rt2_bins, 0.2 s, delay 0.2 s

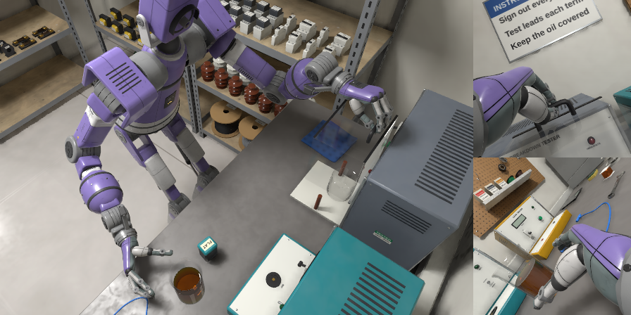R 408 -434 891, 93 34 -14, 34 -94 0, 96, tips 15 -12 123, 21 106 124, 4 106 125, -13 107 122. L 695 127 1192, 71 -23 -67, -69 0 -73, 0, tips 16 -41 123, 21 -53 124, 4 -49 123, -12 -50 120. Camera 781 -561 1845, -38 48 -79, 79 62 0

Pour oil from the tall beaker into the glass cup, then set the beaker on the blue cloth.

0 142 132 126 128 128 128 0 128 128 128 128 128 128 128 128 128 128 128 128 128 128 128 128 128 128 255 127 127 128 128 128 128 128 129 128 128 128 128
